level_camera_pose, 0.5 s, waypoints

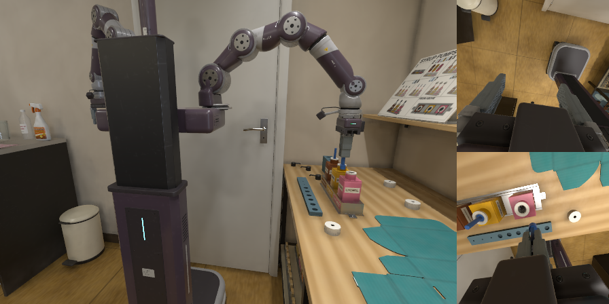R 404 177 716, 0 100 0, -19 0 -98, 8. L -644 94 1104, 0 100 0, 98 0 -19, 94. Base. Camera 394, 0 23 97, 100 1 0
R601544429500600500481500402008 L339524526500600500598500481094 B500500500

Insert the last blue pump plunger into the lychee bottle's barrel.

R611544431500600500481500402000
